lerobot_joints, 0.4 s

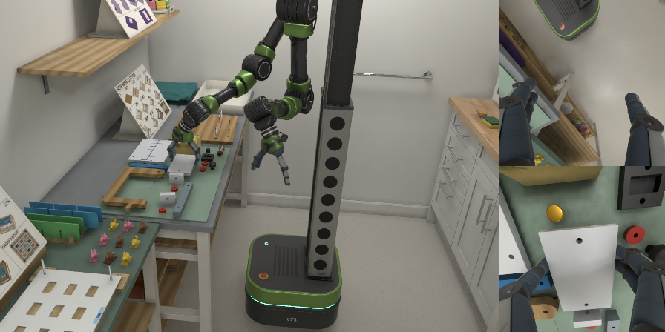R joints -47 31 44 -36 -52 -115, 516 182 42, -2 1 -100, -100 1 2, 89, tips 0 -54 145, 12 52 147, -12 52 147. L joints 65 -18 125 -38 -98 -113, 137 488 167, 0 -6 -100, -78 62 -4, 126, tips 0 75 145, 12 -74 147, -12 -74 147. Torso joints 816. Base. Camera 111 1952 949, 6 -89 -46, -100 -9 3
{"right_j1.pos": -47.4, "right_j2.pos": 30.9, "right_j3.pos": 43.7, "right_j4.pos": -36.0, "right_j5.pos": -52.1, "right_j6.pos": -114.8, "right_grip.pos": 70, "right_thumb_x.pos": 0.0, "right_thumb_y.pos": -53.7, "right_thumb_z.pos": 145.4, "right_index_x.pos": 11.5, "right_index_y.pos": 52.3, "right_index_z.pos": 146.6, "right_middle_x.pos": -11.5, "right_middle_y.pos": 52.3, "right_middle_z.pos": 146.7, "left_j1.pos": 64.7, "left_j2.pos": -17.7, "left_j3.pos": 124.8, "left_j4.pos": -37.7, "left_j5.pos": -97.6, "left_j6.pos": -112.6, "left_grip.pos": 100, "left_thumb_x.pos": 0.0, "left_thumb_y.pos": 75.2, "left_thumb_z.pos": 145.4, "left_index_x.pos": 11.5, "left_index_y.pos": -74.1, "left_index_z.pos": 146.5, "left_middle_x.pos": -11.5, "left_middle_y.pos": -74.1, "left_middle_z.pos": 146.5, "t1.pos": 815.7, "forward.pos": 0.0, "left.pos": 0.0, "turn_left.pos": 0.0}

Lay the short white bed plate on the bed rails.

{"right_j1.pos": -45.7, "right_j2.pos": 22.9, "right_j3.pos": 68.6, "right_j4.pos": -31.8, "right_j5.pos": -67.9, "right_j6.pos": -122.5, "right_grip.pos": 59, "right_thumb_x.pos": 0.0, "right_thumb_y.pos": -27.6, "right_thumb_z.pos": 143.7, "right_index_x.pos": 11.5, "right_index_y.pos": 29.3, "right_index_z.pos": 145.6, "right_middle_x.pos": -11.5, "right_middle_y.pos": 31.3, "right_middle_z.pos": 145.8, "left_j1.pos": 64.7, "left_j2.pos": -17.8, "left_j3.pos": 124.9, "left_j4.pos": -37.7, "left_j5.pos": -97.6, "left_j6.pos": -112.6, "left_grip.pos": 100, "left_thumb_x.pos": 0.0, "left_thumb_y.pos": 75.2, "left_thumb_z.pos": 145.4, "left_index_x.pos": 11.5, "left_index_y.pos": -74.1, "left_index_z.pos": 146.5, "left_middle_x.pos": -11.5, "left_middle_y.pos": -74.1, "left_middle_z.pos": 146.5, "t1.pos": 815.8, "forward.pos": -0.1, "left.pos": -0.2, "turn_left.pos": 0.0}
